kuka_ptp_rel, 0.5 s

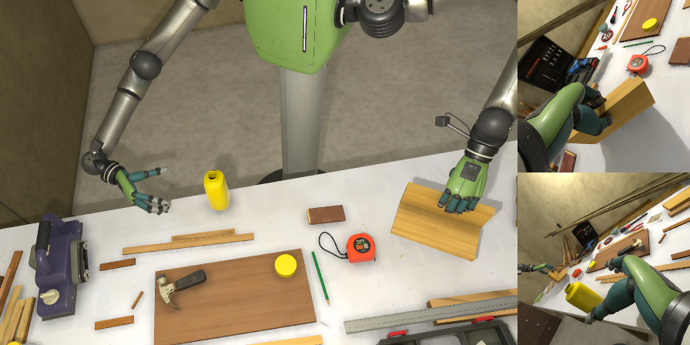R joints 44 30 -50 46 136 -82 -25, 541 -151 125, -62 76 -21, 78 63 0, 96, tips 15 -13 123, 21 105 124, 4 106 125, -12 107 122, -28 104 102. L joints 54 123 -103 123 72 -6 11, 236 529 141, 0 0 -100, -100 0 0, 11, tips 17 -33 124, 22 -60 126, 4 -59 125, -12 -59 121, -27 -58 109. Camera 879 439 1019, -46 -35 -82, -51 86 -7

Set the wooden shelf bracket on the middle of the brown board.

L: PTP_REL {A1 6.94, A2 1.18, A3 1.44, A4 3.94, A5 -4.72, A6 -9.44, A7 6.72}
L: GRIP(0.0)
L: SET_thumb({thumb_x -1.0, thumb_y 0.1, thumb_z 0.0})
L: SET_little({little_x -0.1, little_y -1.7, little_z -0.2})
